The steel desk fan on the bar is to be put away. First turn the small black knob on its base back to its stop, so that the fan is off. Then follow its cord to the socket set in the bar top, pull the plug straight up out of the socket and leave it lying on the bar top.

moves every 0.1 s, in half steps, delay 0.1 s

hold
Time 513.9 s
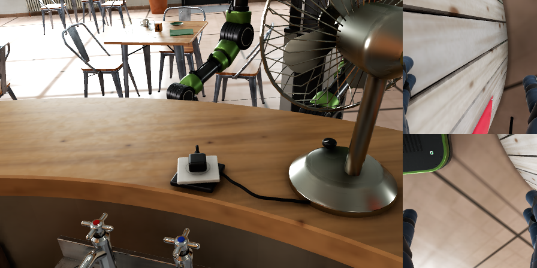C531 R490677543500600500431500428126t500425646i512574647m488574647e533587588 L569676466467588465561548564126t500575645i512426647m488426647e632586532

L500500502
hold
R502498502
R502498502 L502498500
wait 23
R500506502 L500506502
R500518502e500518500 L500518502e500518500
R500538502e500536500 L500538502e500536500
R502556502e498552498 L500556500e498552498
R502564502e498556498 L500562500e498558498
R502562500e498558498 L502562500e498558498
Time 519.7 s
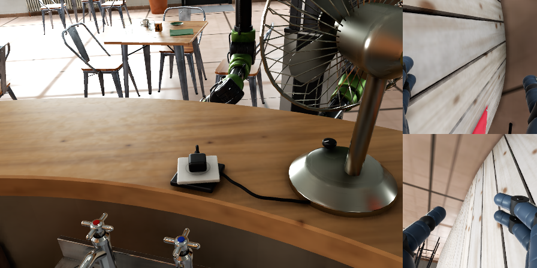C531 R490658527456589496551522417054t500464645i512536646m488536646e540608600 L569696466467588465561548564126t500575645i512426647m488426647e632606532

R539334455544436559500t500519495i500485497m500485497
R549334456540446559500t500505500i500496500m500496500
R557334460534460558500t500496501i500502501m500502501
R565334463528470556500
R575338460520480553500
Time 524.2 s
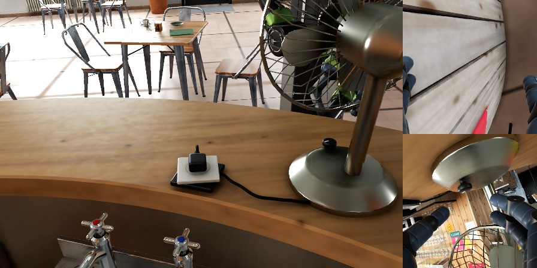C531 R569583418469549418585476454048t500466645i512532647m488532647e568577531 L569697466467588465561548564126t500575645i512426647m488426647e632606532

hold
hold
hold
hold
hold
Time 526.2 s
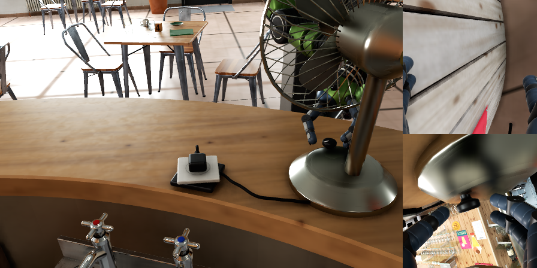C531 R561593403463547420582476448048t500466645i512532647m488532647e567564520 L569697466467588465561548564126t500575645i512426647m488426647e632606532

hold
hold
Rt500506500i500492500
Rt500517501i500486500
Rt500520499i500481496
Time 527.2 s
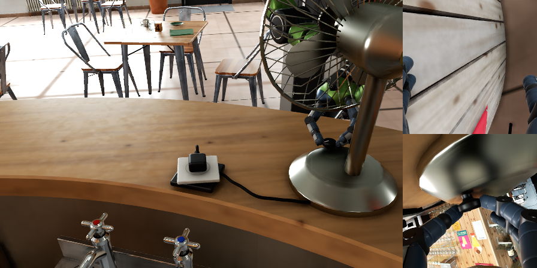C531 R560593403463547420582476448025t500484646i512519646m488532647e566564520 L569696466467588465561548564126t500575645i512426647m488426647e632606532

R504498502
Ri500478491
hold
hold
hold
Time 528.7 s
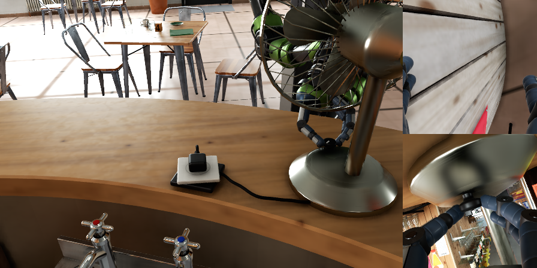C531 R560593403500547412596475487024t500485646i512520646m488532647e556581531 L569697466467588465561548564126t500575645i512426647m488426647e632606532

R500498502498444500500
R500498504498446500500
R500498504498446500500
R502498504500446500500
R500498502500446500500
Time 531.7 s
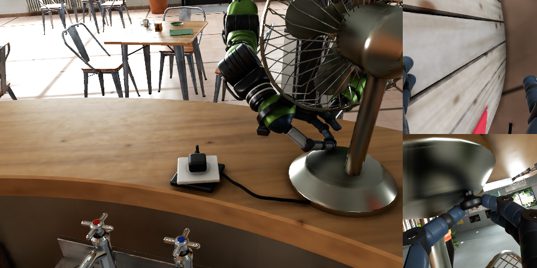C531 R560592401585547476538476589023t500486646i512521647m488532647e529566517 L569697466467588465561548564126t500575645i512426647m488426647e632606532

R473480516502498500500t500498500i500503500m500503500
R447470518504502502500t500498499i500504500m500504500
R421466516508506505500t500495499i500506500m500506500
R396472510515520513500t500483500i500510500m500511500
R378478503524534520500m500507500
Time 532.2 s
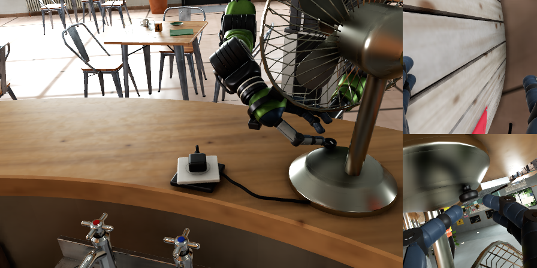C531 R554589404585548477539475589031t500482646i512524647m488536647e527566517 L569696466467588465561548564126t500575645i512426647m488426647e632606532

R372482501528544530500m500502500
R372482499531552536500m500497500
R378480503531554538500m500494500
R382478507529558538500m500493500
R386478510525560538500m500493500
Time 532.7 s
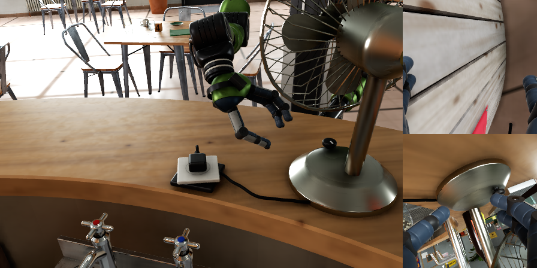C531 R527586403564569465569470567052t500466646i512533647m488538647e522563516 L569697466467588465561548564126t500575645i512426647m488426647e632606532

R389478514521562539500
R395478516519564539500
R399480517517564539500
R411482519513560537500
R421484518510552533500
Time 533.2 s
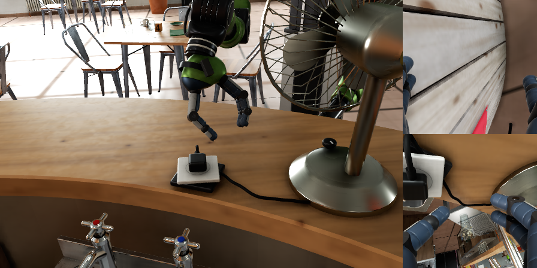C531 R505583405528586457595484528049t500466646i512533647m488533647e523560514 L569697466467588465561548564126t500575645i512426647m488426647e632606532

R437484517506544528500
R451486514504534522500
R469490510501522516500
hold
hold
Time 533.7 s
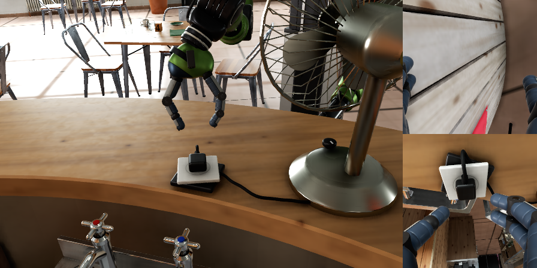C531 R493580407502590456600499503049t500466646i512533647m488533647e524558513 L569697466467588465561548564126t500575645i512426647m488426647e632606532

hold
hold
hold
hold
hold
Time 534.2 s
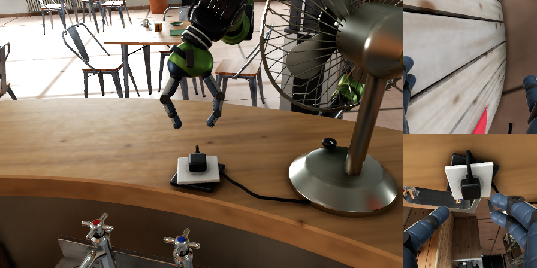C531 R493580407501590456600500502049t500466646i512533647m488533647e525558513 L569697466467588465561548564126t500575645i512426647m488426647e632606532

hold
hold
hold
hold
hold
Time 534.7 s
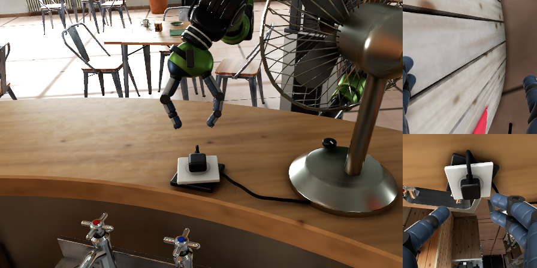C531 R493580407501590456600500502049t500466646i512533647m488533647e525558513 L569697466467588465561548564126t500575645i512426647m488426647e632606532

R500516494t500496500i500503500m500503500
R501534484500500498500t500495500i500505500m500505500
R502554474
R502564470
R502566472
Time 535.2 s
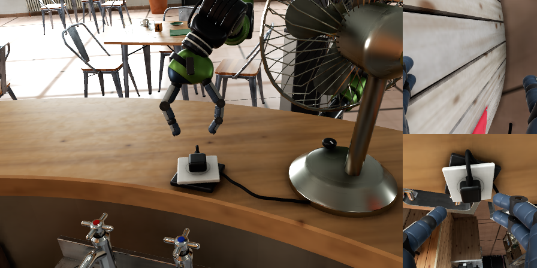C531 R493586404501590456600500502057t500462646i512537647m488537647e525555512 L569697466467588465561548564126t500575645i512426647m488426647e632606532

R500560476500500500500
R501548480
R501536486
R501522492500500500500
hold
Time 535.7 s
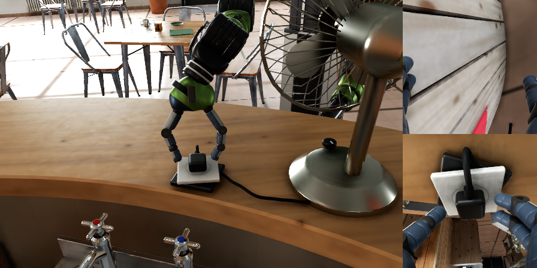C531 R493596399501590456600499502058t500462646i512537647m488537647e525549509 L569697466467588465561548564126t500575645i512426647m488426647e632606532

hold
hold
hold
hold
hold
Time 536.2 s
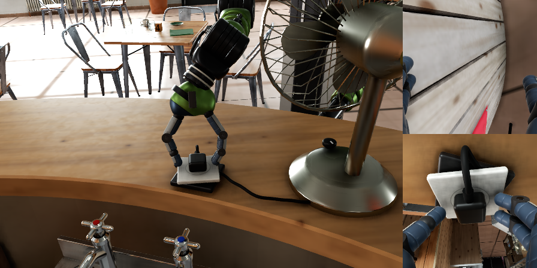C531 R493597398501590457600499502058t500462646i512537647m488537647e525549509 L569697466467588465561548564126t500575645i512426647m488426647e632606532

hold
R500498506
hold
hold
hold
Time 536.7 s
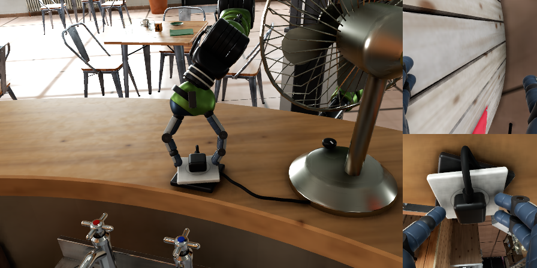C531 R493597398501590457600499502058t500462646i512537647m488537647e525549509 L569697466467588465561548564126t500575645i512426647m488426647e632606532

hold
Rt500504500i500496500m500496500
Rt500505500i500495500m500495500
Rt500505500m500495500
Rt500506500i500495500m500495500
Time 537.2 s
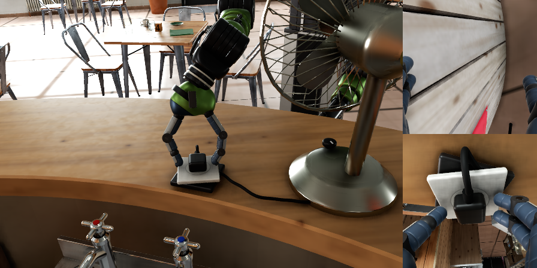C531 R493597399501590457600499502052t500465646i512535647m488534647e525549509 L569697466467588465561548564126t500575645i512426647m488426647e632606532

Rt500506500i500495500m500495500
Rt500506500i500495500m500495500
Rt500506500i500495500m500494500
Rt500506500i500494500m500494500
Rt500506500i500494500m500494500
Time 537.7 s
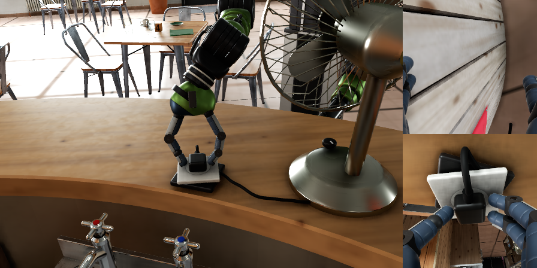C531 R493597399502590457600499502039t500472646i512530647m488528647e525549509 L569697466467588465561548564126t500575645i512426647m488426647e632606532

Rt500506500i500494500m500494500
R500496504t500501499i500494499m500499499
R500492504t500508497m500494498
R500486504t500521492i500486496m500484495
R498478504t500532485i500477492m500476491
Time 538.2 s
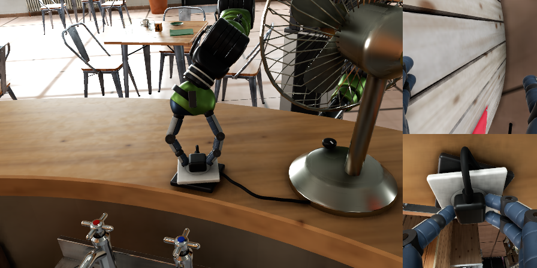C531 R493597399501590457600499502032t500476646i512525647m488525647e525549509 L569697466467588465561548564126t500575645i512426647m488426647e632606532

R500470504t500533483i500475490m500473490
R502462504i500474489
R502456504
R502456504t500532484i500474490
R502464506
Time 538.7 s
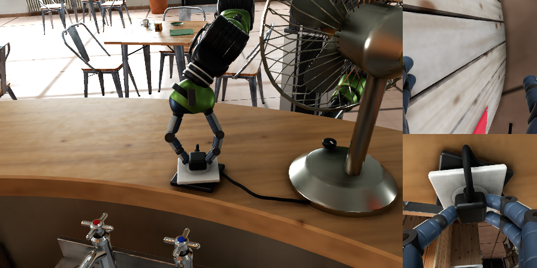C531 R493594398501590457600499502029t500479645i512525647m488525647e525549509 L569697466467588465561548564126t500575645i512426647m488426647e632606533

hold
R500494502
hold
L500498502
hold
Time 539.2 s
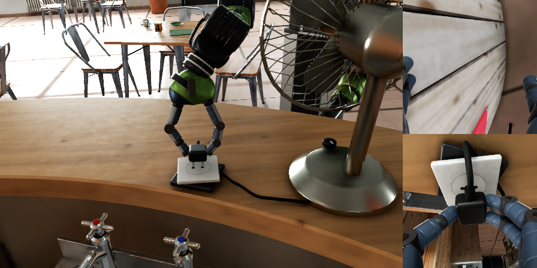C531 R493591398501590456600500502029t500479645i512525647m488525647e525548508 L569697466467588466561548564126t500575645i512426647m488426647e632606532

hold
hold
hold
R505492516504484500500
R510492527510468497500
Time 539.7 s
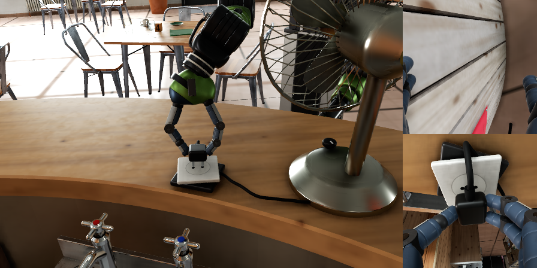C531 R493591398501590456600500502029t500479645i512525647m488525647e525548508 L569696466467588465561548564126t500575645i512426647m488426647e632606532

R515490539514450497500
R519490547516440495500
R524492548518434497500
R526496550522430496500
R528498552526430500500
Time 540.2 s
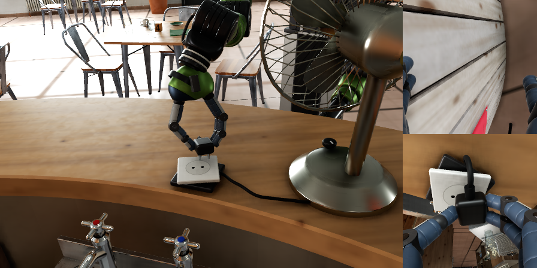C531 R497590405516593467593496536029t500479645i512525647m488525647e522556513 L569697466467588465561548564126t500575645i512426647m488426647e632606532

R530502552528432502500
R530506550528432504500
R527510546530434504500
R523520540529446506500
R516528531527458508500
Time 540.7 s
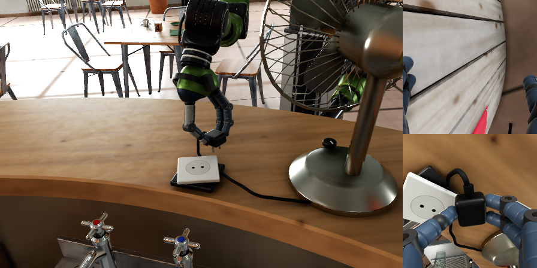C531 R503592413524597494568488572029t500478645i512524647m488525647e521555512 L569697466467588466561548564126t500575645i512426647m488426647e632606533

R512534523521476507500
R505532516
R503528514
R501522512
hold
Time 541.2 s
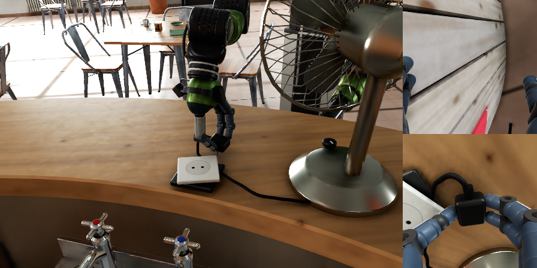C531 R505598416521598507557482581029t500478645i512524647m488525647e521552511 L569697466467588465561548564126t500575645i512426647m488426647e632606533

R499510510
hold
hold
Rt500512496i500499499m500497499
Rt500499500i500519501m500519501
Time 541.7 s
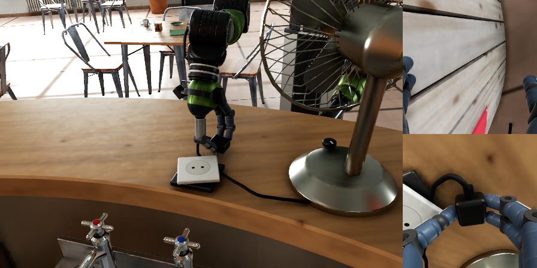C531 R505598416521598507557483581029t500478645i512524647m488525647e521552510 L569697466467588465561548564126t500575645i512426647m488426647e632606532

Rt500499500i500521501m500521501
Rt500499500i500522500m500522500
Rm500520498
Rt500501500i500503499m500516496
Ri500498499m500503498
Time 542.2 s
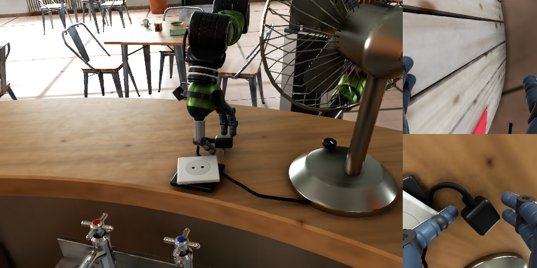C531 R504600416521598507558482580056t500477645i512548647m488553647e521552511 L569696466467588465561548564126t500575645i512426647m488426647e632606532

Ri500496500m500491500
Rm500487502
R500498504m500489501
Rm500494501
hold
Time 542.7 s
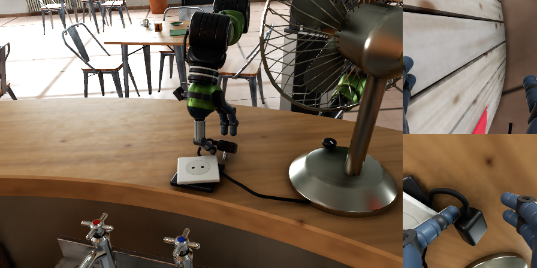C531 R505600416520598508558482580050t500478645i512544647m488545647e521552511 L569697466467588465561548564126t500575645i512426647m488426647e632606532

hold
R500482504m500499500
R498464504498500500500
R498438504496502498500
R496422506490506497500
R491412513481512491500
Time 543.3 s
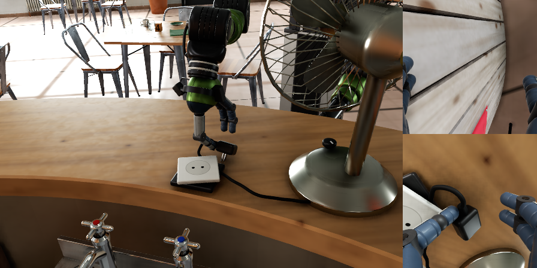C531 R504594416521598506558482580049t500478645i512544647m488543647e521552511 L569696466467588465561548564126t500575645i512426647m488426647e632606532

R481410519473518488500
R468412532467524484500i500500499m500501500
R457416541463526483500
R444426554463526483500
R434436561463526483500
